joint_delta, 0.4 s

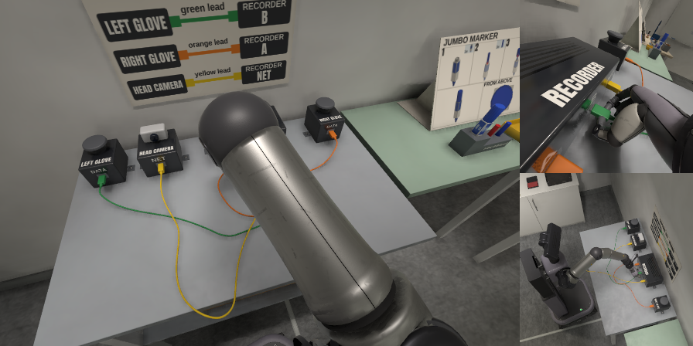R joints 121 -11 -8 83 -57 -38 164, 606 -250 35, 49 -9 -87, -19 -98 0, 5, tips 15 26 91, 15 50 92, 5 38 52, -8 35 48. Torso joints 680. Base. Head -26 50. Camera 120 -36 569, 58 -29 -76, -44 -90 0

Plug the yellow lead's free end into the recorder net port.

R484511506460508481476495t502520488i505480486m500500500r500501499 B500500500
